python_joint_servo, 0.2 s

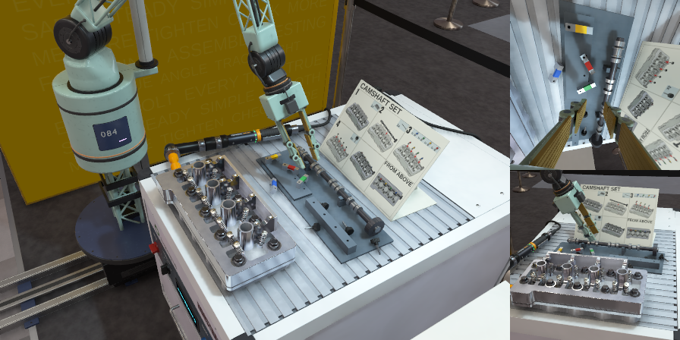R joints -40 43 121 30 -13 -164, 668 495 130, 42 21 -88, 5 96 26, 45. Torso joints 143. Camera 1572 -217 995, -67 39 -63, 50 87 0
arm.servo_j([-0.705, 0.748, 2.106, 0.522, -0.222, -2.863])
arm.gripper.move(0.045)
torso.move(0.143)

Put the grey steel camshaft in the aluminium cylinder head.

arm.servo_j([-0.740, 0.807, 2.044, 0.534, -0.243, -2.833])
